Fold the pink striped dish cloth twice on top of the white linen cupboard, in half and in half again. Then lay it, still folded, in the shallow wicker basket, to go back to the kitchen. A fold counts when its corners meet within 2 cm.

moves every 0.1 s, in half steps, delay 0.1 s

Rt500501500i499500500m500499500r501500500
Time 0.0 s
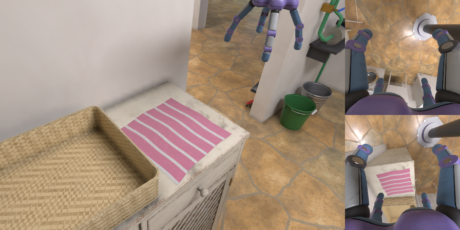C540 R577582442500600500481500402195t500390679i609500679m500609679r391500679 L634582248500600500479500598195t500610679i610500679m500390679r390500679

R472504489482492504500t500512500i488500500m500488500r512500500
R427510473453478510500
R395514467434470516500t500510499i489500499m500489499r511500499
R384512467429472525500t500506499i490500499m500490499r510500499
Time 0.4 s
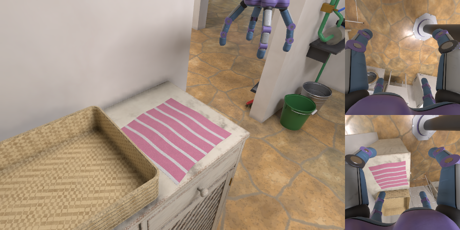C540 R570583439497599485489484402179t500400679i599500679m500599679r401500679 L634582248500600500479500598195t500610679i610500679m500390679r390500679

R384512473429478531500t500505500i489500500m500489500r511500500
R384514480428486537500t500506500i488500500m500488500r512500500
R391516489432494539500t500507500i487500500m500487500r513500500
R407516493442498536500t500508500i488500500m500488500r512500500
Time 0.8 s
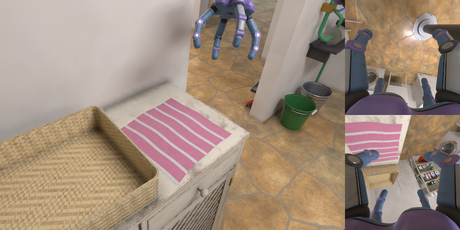C540 R545585431486576437513438422159t500408679i587500679m500587679r413500679 L634582248500600500479500598195t500610679i610500679m500390679r390500679

R423516495453504534500t500508500i488500500m500488500r512500500
R435516497461508530500t500509500i488500500m500488500r512500500
R443514498464510527500t500509500i488500500m500488500r512500500
R448514497467512526500t500510500i488500500m500488500r512500500
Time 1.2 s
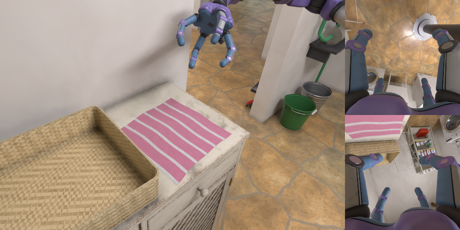C540 R527587430470541414532419451130t500420679i570500679m500570679r430500679 L634582248500600500479500598195t500610679i610500679m500390679r390500679

R451514494467516524500t500510500i488500500m500488500r512500500
R452514497469518525500t500512500i488500500m500488500r512500500
R457510495472518524500t500512500i488500500m500488500r512500500
R463510495476518519500t500512500i488500500m500488500r512500500
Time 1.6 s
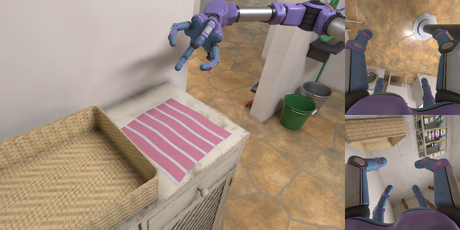C540 R517589429456514411542416466102t500434679i555500679m500555679r445500679 L634582248500600500479500598195t500610679i610500679m500390679r390500679

R469510497479520516500t500512500i488500500m500488500r512500500
R467508498479522516500t500512500i490500500m500490500r510500500
R465508497479526516500t500512500i495500500m500495500r505500500
R464506499479530516500t500512500i497500500m500497500r503500500
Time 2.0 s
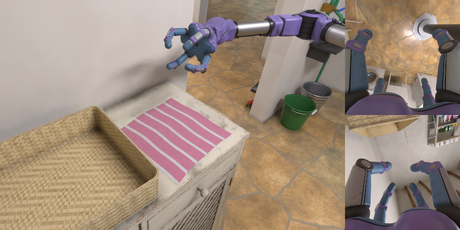C540 R510590429445498416547416472076t500447679i543500679m500543679r457500679 L634582248500600500479500598195t500610679i610500679m500390679r390500679

R461508500481534512500t500502499i494500498m500494498r506500498
R455508500482542508500t500510496i480500493m500480493r520500493
R447508504483550504500t500503499i497500499m500497499r503500499
R458508503490540498500t500512497i489500496m500489496r511500496
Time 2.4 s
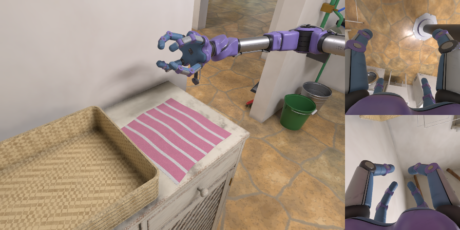C540 R500591430425480437547417471050t500460676i530500675m500530675r470500675 L634582248500600500479500598195t500610679i610500679m500390679r390500679

R472506500496526494500t500496502i508500503m500508503r492500503
R479506499499520491500t500497502i509500503m500509503r491500503
R481502499500518494500
R480500503500518494500
